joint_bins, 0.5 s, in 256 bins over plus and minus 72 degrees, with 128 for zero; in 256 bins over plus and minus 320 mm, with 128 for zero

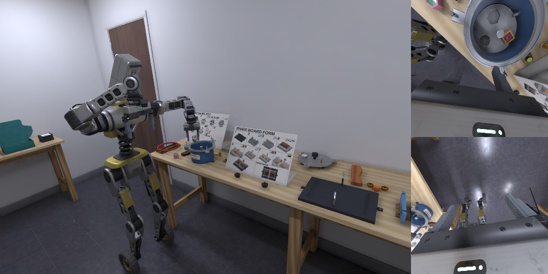R joints 111 31 -80 70 -79 116 -137, 499 -199 437, 0 0 -100, 0 -100 0, 110. L joints 58 86 -61 131 -94 89 -13, 307 333 192, -1 0 -100, 84 55 0, 60. Torso joints 465. Base. Camera 1289 -723 699, -60 73 -33, 79 61 -9

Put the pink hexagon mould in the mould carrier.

127 129 128 129 128 127 128 255 128 127 126 129 127 127 140 139 130 128 128 128
